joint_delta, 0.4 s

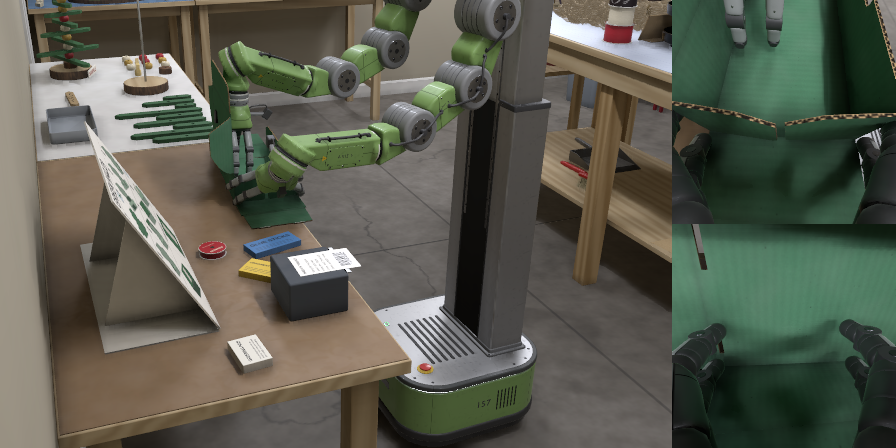R joints -14 25 33 54 53 -137 -24, 620 -61 880, 8 4 -100, 0 100 4, 100, tips 18 -59 149, 18 57 149, -18 67 147, -18 -67 147. L joints 12 21 32 43 100 -131 43, 591 106 865, -2 -79 -61, -100 3 0, 126, tips 18 84 141, 18 -87 138, -18 -77 144, -18 79 143. Torso joints 673. Base. Camera 1093 1733 1574, -35 -84 -42, -92 38 1

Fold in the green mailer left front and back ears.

R589402748378775306863499t501511500i500510498m500501500r500500500 L497519441543496504508500t501495502i500501502m500497499r500502500 T505 B500500500
